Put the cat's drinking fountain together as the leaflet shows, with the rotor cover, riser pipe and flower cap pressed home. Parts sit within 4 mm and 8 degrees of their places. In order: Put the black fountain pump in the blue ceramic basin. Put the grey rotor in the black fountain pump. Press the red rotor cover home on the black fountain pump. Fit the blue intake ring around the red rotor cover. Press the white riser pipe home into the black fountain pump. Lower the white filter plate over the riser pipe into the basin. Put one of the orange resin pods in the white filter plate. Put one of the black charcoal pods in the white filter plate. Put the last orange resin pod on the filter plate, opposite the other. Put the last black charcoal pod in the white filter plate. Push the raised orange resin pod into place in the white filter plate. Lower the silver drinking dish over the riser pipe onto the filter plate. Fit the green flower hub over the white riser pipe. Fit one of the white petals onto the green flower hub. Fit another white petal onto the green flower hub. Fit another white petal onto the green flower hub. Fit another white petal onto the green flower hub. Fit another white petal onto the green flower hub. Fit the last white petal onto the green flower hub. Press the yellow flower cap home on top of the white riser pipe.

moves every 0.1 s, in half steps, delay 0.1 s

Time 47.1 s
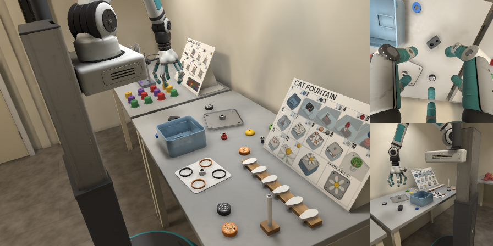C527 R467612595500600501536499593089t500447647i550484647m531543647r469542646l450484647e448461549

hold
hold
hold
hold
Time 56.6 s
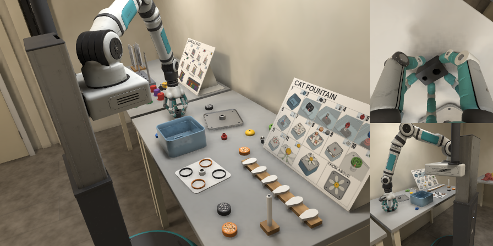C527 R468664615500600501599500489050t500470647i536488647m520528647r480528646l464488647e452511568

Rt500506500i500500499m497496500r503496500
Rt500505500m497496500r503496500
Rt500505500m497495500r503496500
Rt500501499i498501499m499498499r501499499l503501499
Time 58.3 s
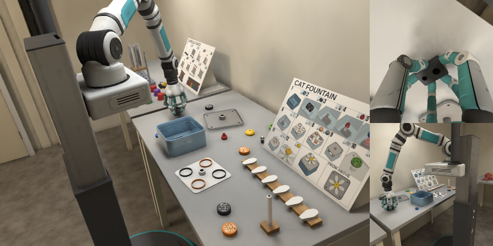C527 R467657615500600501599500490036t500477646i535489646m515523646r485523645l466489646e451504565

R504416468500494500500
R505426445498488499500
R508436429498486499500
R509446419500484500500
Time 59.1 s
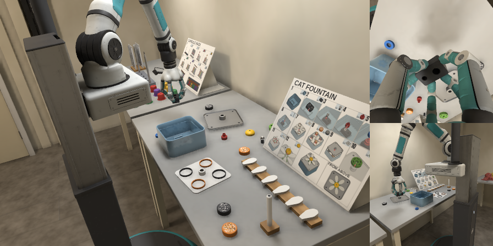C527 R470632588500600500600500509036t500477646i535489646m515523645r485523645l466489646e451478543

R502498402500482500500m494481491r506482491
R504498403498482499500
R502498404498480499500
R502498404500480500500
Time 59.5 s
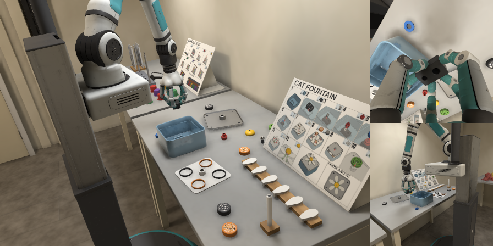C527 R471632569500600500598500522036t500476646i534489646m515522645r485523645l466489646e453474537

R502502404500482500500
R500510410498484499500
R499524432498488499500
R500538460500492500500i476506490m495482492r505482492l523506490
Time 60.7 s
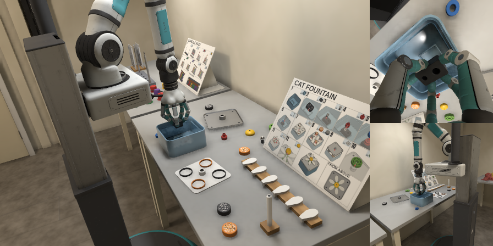C527 R472642544500600500592500539036t500476646i534489646m515522645r484523645l466489646e464479535

R501538496
R500542494
R502542494506500502500
R504534495508500502500
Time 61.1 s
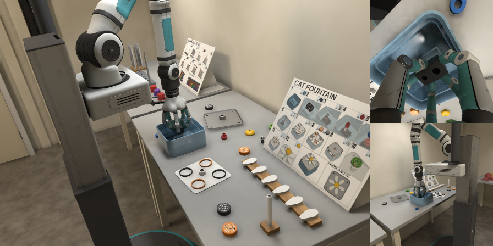C527 R472651544500600500592500539036t500476646i534489646m515522645r484522645l466489646e469486541

R500526494510500503500i476506489m497482492r503482493l524505490
R499522496508500502500
R499518496506500502500
R499514497
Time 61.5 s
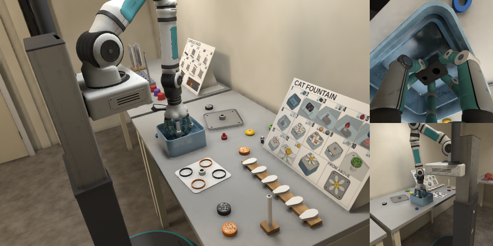C527 R472658543497600506592500539036t500476646i534489646m515522645r484522645l466488646e477495542

R501510498
hold
Rt500517491m498482493
hold
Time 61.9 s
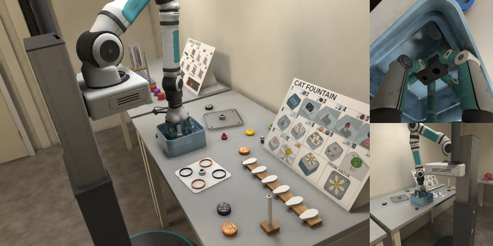C527 R472660543497600507592500539036t500476646i534489646m515522645r484522645l466488646e478496543

hold
R499500497
R499502496
R499506496
R499508497
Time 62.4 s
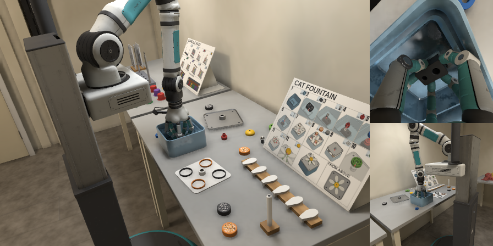C527 R472661543497600507592500539036t500476646i534489646m516522646r484522645l466488646e479497543

R499506497
R499506497i476505490m499481493r502483493l523506490
hold
R499506497
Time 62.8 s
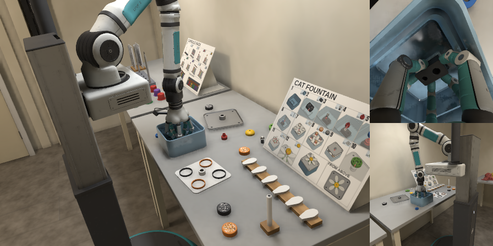C527 R472662543497600506592500539036t500477646i535489646m516522646r484522645l467489646e479498543

hold
hold
Rt500509496i487502496m498491497r502492497l512503496
Rt500500499i499500500m500499500r500499500l501500500
Rt500499500i501500500m501500500r499500500l499500500
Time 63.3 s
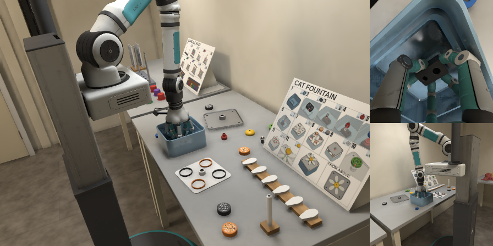C527 R472662543497600506592500539037t500476646i535489647m516523646r484523645l467489646e479498543

Rm501500500r499500500
Rt500499500i500500499m501500499r499500500
Ri501499500m501500500r498500500l499499501
Rt500495500i504498500m504504500r496503500l495498501
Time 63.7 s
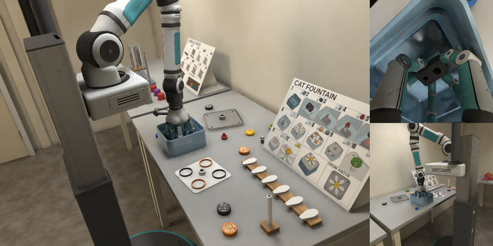C527 R473662543497600507592500539041t500474646i537489647m517525646r484525646l466489645e479498543

Rt500488500i509496499m507508500r492508500l489496501
Rt500488500i511495499m507508500r492509500l486495501
R498502499t500491500i513494499m504505500r496506500l490497500
Ri513494500r499502501l498500500
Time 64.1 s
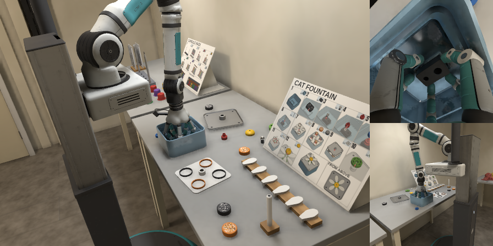C527 R473663542496600508592500539063t500461646i540488646m524532646r476532646l454485646e480499543

Ri513493500l503501500
Ri514493500l504502500
Ri514493500l504501500
Ri513495501l503501500
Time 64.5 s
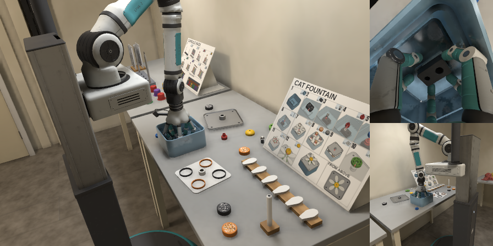C527 R472663542496600508592501539065t500460646i543485645m524533647r476533647l457486646e480499543

Ri512496501l503501500
Ri512497501l503501500
R499492504l503501500
R499484504
R498470506i510499500
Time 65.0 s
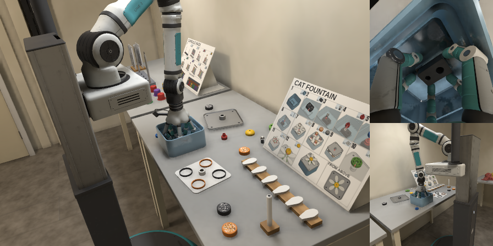C527 R472662542496600507592500539064t500460646i546483647m524533647r476533647l461487646e479497542

R499458504
R499450502496500499500i510500500
R499448502494500498500i506501500
R500454500493500496500i502502500
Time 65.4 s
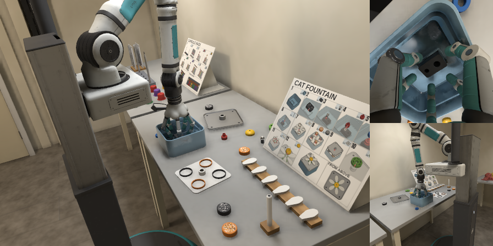C527 R472653543497600505592500540064t500460646i552483647m524533647r476533647l462487646e473487539

R500462500493500496500i496502500
R499470497494502498500i491502500
R501478496496502499500i491502500
R501486496498500499500i493502500
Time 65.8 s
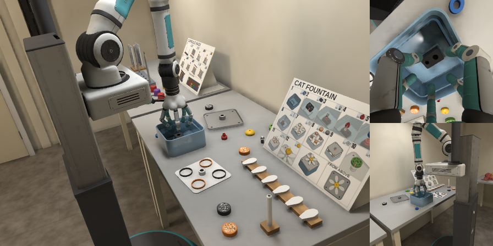C527 R472646543500600501592500539064t500460646i548485647m524533647r476533647l462487646e467481536

Ri495501500
Ri496501500
R499498497i496501500
hold
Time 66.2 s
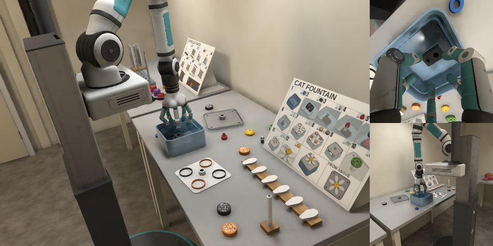C527 R473644543500600500592500539064t500460646i543486647m524533647r476533647l462487646e466480535

Rt500505502i494502500m498497501r502497501l491497502
Ri494502500
Rt500506502m498497501r502497501l491497501
Rt500508500m498497501r502497501l491497501
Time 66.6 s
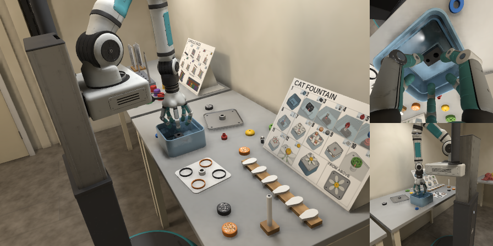C527 R473644543500600500592500539059t500463648i537488647m523531647r477531648l456485648e466480535

Rt500510499m498497501r502497501l491497501
Rt500510498m497497501r503496500l490497500
Rm497496500r504495500l490497500
Rm496495499r504495499l490497499
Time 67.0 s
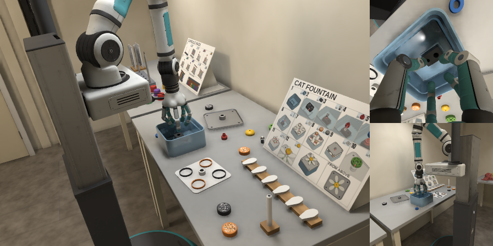C527 R473644543500600500592500539045t500475647i535489647m520527649r480527648l444482649e466480535

Rm496494499r504495499l490497499
Rt500501500m496495499r504494499l492498500
Rm496495499r504495499l495498500
Rm497496499l496499500
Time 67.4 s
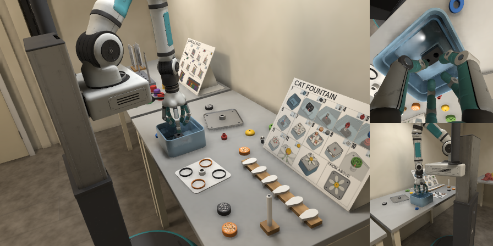C527 R473644543500600500592500539033t500477647i535489647m515521648r485521648l433478648e466480535

Rl496499500
R501494498l496499500
R503488497l497499500
R505484497l497499500
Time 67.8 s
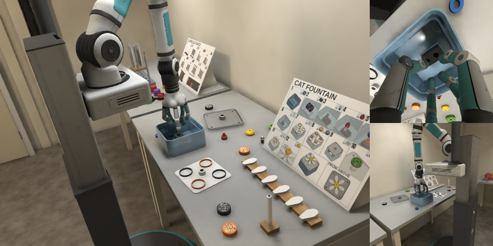C527 R473644543500600500592500539029t500478647i535489647m513518647r487518647l429477648e466480535

R504482499l497499500
R503482499l497499500
R503482499l497499500
R523476495499498504500l497499500
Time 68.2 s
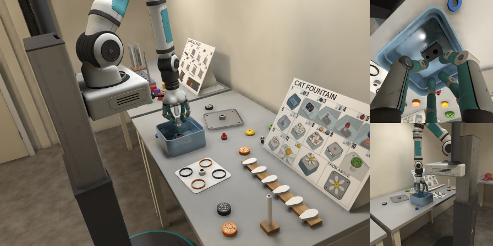C527 R474641543501600500592499539028t500478647i535489647m513518647r487518647l425476648e464477533

R558466489497498503500l497499500
R585468483494496500500l496499500
R596482483490496499500l496499499
R598494483489496501500l496498499
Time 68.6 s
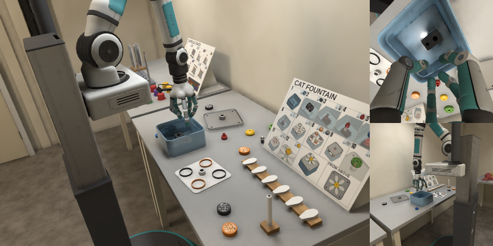C527 R485635541499600498591501541028t500478647i535489647m513518647r487518647l421475648e465474525

R598500483489494501500l496498499
R598500481490494499500
R599498479490496499500l497499499
R597500479490496499500
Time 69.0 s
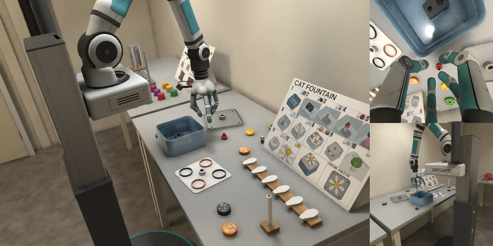C527 R509634537499599489590506544028t500478647i535489647m513518647r487518647l416472647e476479521

R597504479492496499500
R595512480494496500500
R593520480494498498500
R591528479
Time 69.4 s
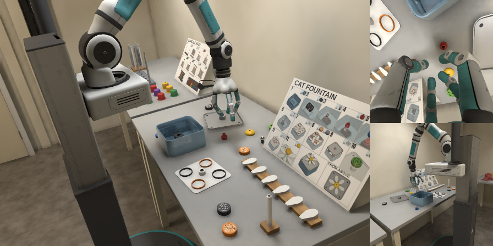C527 R530636533498599484588509546028t500478647i535489647m513518647r487518647l415472647e486488520

R589534478
R580532480
R566528484
R548520488
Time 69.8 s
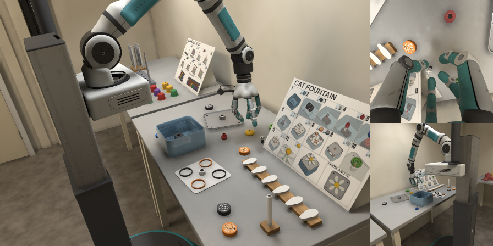C527 R547643529499598483588509546028t500478647i535489647m513518647r487518647l415472646e494496518

R535516490
R523510493
hold
hold
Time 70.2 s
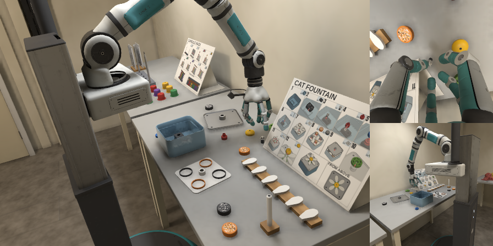C527 R556647527499599483588509546028t500478647i535489647m513518647r487518647l415472646e499503517

hold
hold
hold
R501506496
R502514492
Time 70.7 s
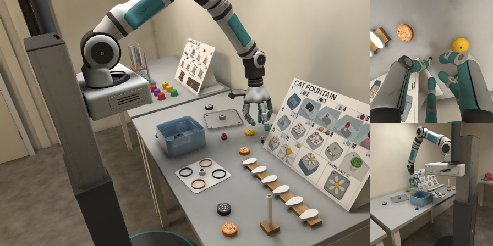C527 R556647527499598483588509546028t500478647i535489647m513518647r487518647l415472646e499503517

R504524487
R507530485
R507536485
R506534487
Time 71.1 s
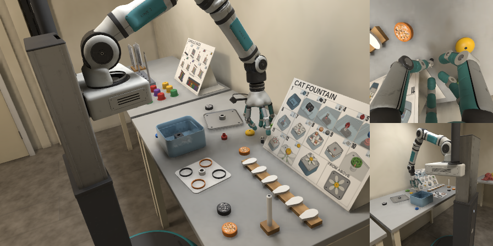C527 R557653525499598483588509546028t500478647i535489647m513518647r487518647l415472646e502509516

R504532489
R503528490
R502522492
R499516496
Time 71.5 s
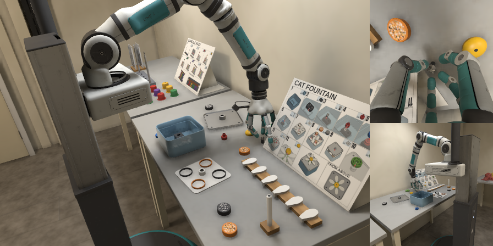C527 R558660523499598483588509546028t500478647i535489647m513518647r487518647l415472646e505514516

R499512497
R498508499
R498504499
hold
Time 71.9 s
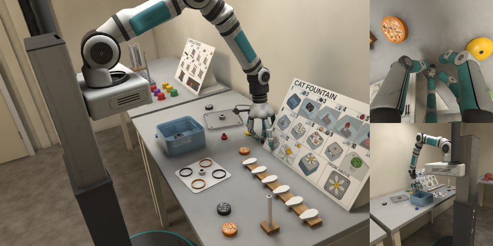C527 R559663523499598483588509546028t500478647i535489647m513518647r487518647l415472646e505515516

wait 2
Rt500506501m498496500r502496500
hold
Rt500506500m498497500
Rt500506500m497497500r503497500
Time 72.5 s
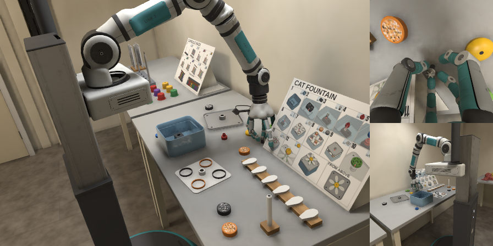C527 R559663523499598483588509546021t500483648i535489647m511515647r489515647l415472646e505516516

Rt500506500m497497500r503497500
Rt500506500m497497500r503497500
Rt500506499m498496500r502496500
Rt500508498
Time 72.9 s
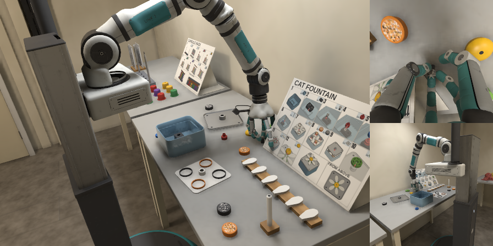C527 R559663523500598483588509546015t500487649i535489647m509513648r490514648l415472646e505516516

Rt500511496r502496500
Rt500514493m498496500
Rt500514491r502497500
R499502497t500509493
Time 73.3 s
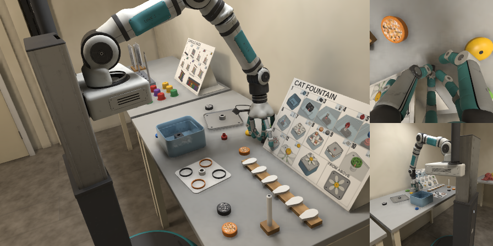C527 R559662523500598483588508546014t500492648i535489647m510513649r488517651l415472646e505515516

Rt500494500m502504500r498503500
Rt500494500m500505500r498504500
Rt500494501m499506500
Rt500492501m501504500
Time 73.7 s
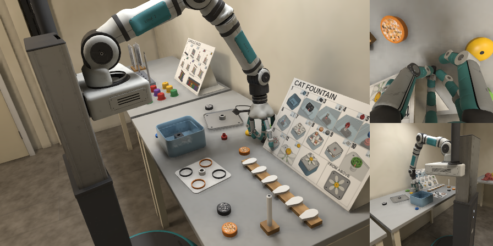C527 R559663522499598483588509546020t500491645i535489647m511515650r485521652l415472646e506516516

Rm503503500
Rt500493501m504502500
Rt500493500m504503500
Rt500494501
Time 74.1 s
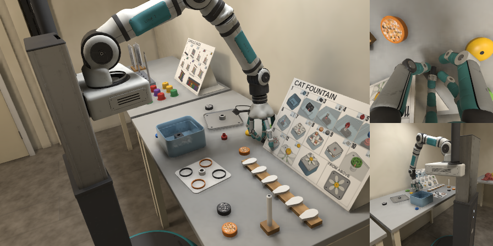C527 R559663522499598483588509546029t500483646i535489647m513519650r484523653l415472646e506516516

Rm501501499
hold
Rm499499499
Rm499499498
Rm499498498
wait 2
R498496499
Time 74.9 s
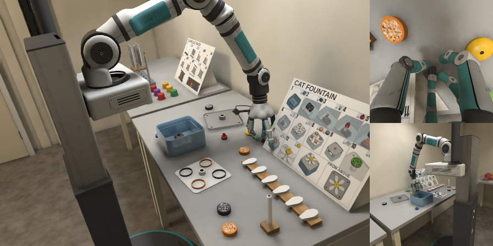C527 R559663522499598483588509546032t500478647i535489647m513518647r484523653l415472646e506516516

R496496499
R496496499
R496494499
R496494499
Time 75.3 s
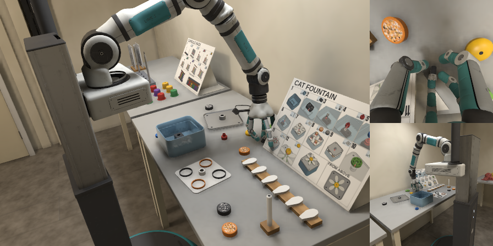C527 R558662523500598483588509546032t500478647i535489647m513518647r484523653l415472646e505515516

R496494499
R496494499
R496494501
R496496501
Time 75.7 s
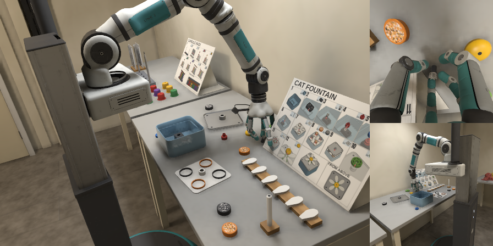C527 R557661523499598483588509546032t500478647i535489647m513518647r484523653l415472646e505514516

R494496498
R494494498
R496494499
R494496500
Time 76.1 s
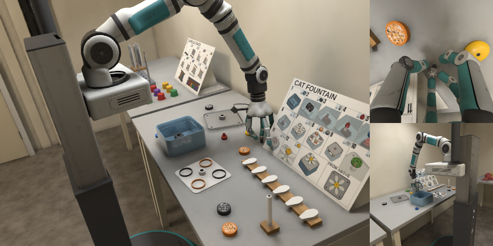C527 R557661523500599483588508546032t500478647i535489647m513518647r484523653l415472646e504513516

hold
R496496499
R496496499
R496496499
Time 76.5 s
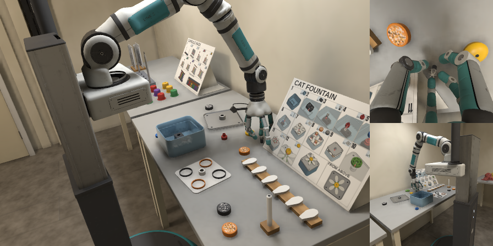C527 R556660523499598483588509546032t500478647i535489647m513518647r484523653l415472646e504513516

R496496501
hold
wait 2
R501500498
R505500497
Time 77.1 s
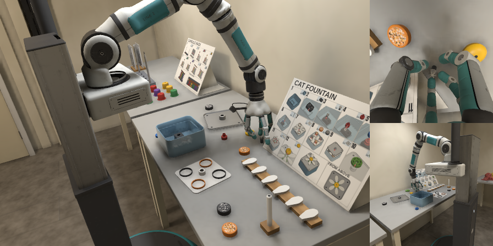C527 R556660523499598483588509546032t500478647i535489647m513518647r484523653l415472646e504512516

R509500499
R511502499
R507506498
R503508499
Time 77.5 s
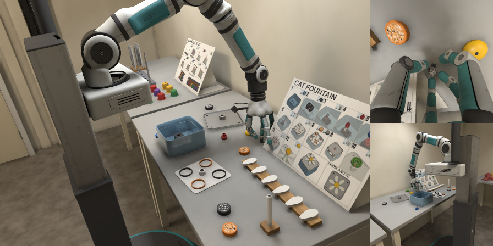C527 R557660523499598483588509546032t500478647i535489647m513518647r484523653l415472646e504513516

R501506498
R501504498
R499502497
hold
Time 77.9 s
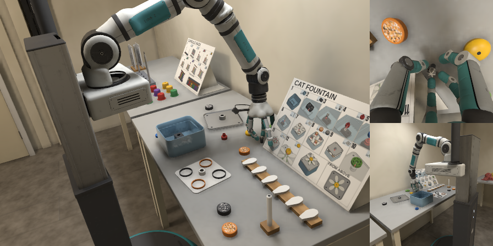C527 R558662523499598483588509546032t500478647i535489647m513518647r484523653l415472646e505515516

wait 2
Rt500503500m499498500r499500500
Rr500499499
Rt500503500
Rm499499500r501498499
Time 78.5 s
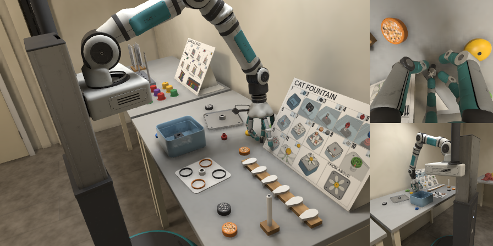C527 R558662523499598483588509546030t500480647i535489647m513517647r483523653l415472646e505515516

Rm498498500r502498499
Rr502498499
Rm499499500
Rr501498499
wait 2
Rr503496498
hold
Rr503496498
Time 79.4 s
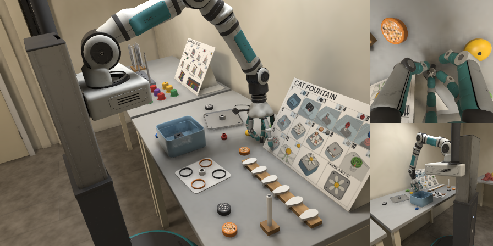C527 R558662523499598483588509546022t500482647i535489647m511515647r488517649l415472646e505515516

Rr503496498
hold
Rr502497498
hold
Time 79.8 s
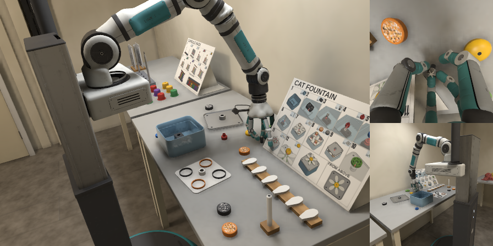C527 R558662523499598483588509546019t500482647i535489647m511515647r490513648l415472646e505515516

hold
hold
Rt500502500m499498500
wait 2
Rm499499500
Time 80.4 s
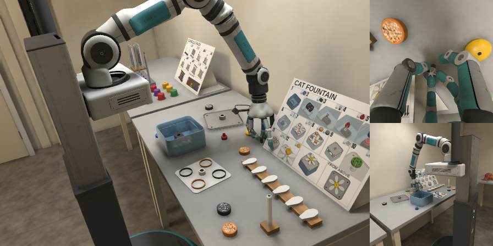C527 R558662523499598483588509546016t500483647i535489647m510514647r491512646l415472646e505515516

Rm499499500
hold
Rm499499500
hold
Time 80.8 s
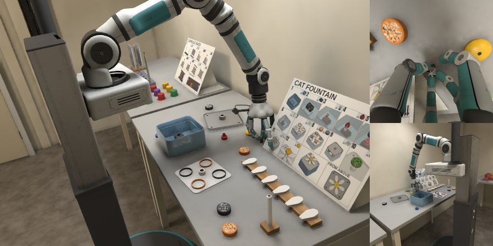C527 R558662523499598483588509546016t500483647i535489647m510513647r491512646l415472646e505515516

Rt500501499m499498500
Rm498498499
Rt500502499
Rt500501500m498497498
